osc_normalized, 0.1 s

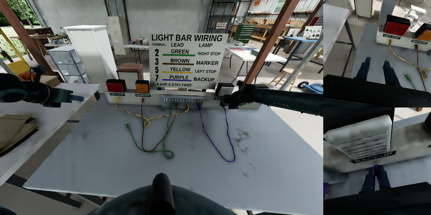R 637 -377 62, 64 -4 -77, -7 -100 0, 12. L 522 387 186, 73 -10 -67, -14 -99 0, 34. Base. Head 0 40. Camera 114 0 472, 77 0 -64, 0 -100 0

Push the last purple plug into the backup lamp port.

[0.015, -0.004, 0.002, 0.000, 0.000, 0.000, 1.00, 0.000, 0.000, 0.000, 0.000, 0.000, 0.000, 0.39, 0.000, 0.000, 0.000, 0.000, 0.000]
